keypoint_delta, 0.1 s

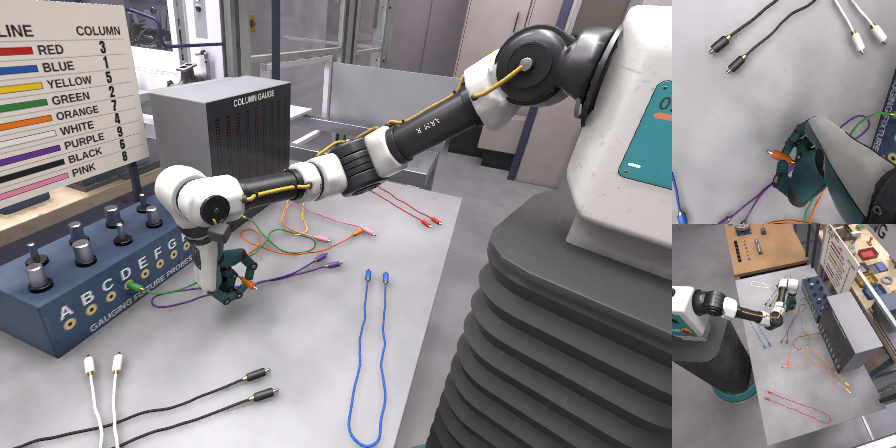R -130 458 575, 63 61 47, -45 79 -42, 2, tips 18 34 106, 19 57 108, 6 45 63, -10 42 56, -22 42 51. Base. Camera 515, 4 48 87, 100 -8 0

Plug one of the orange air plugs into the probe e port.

R488498506508508481509500489t500504498i501496498m500500500r500500501l500500500 B500500500
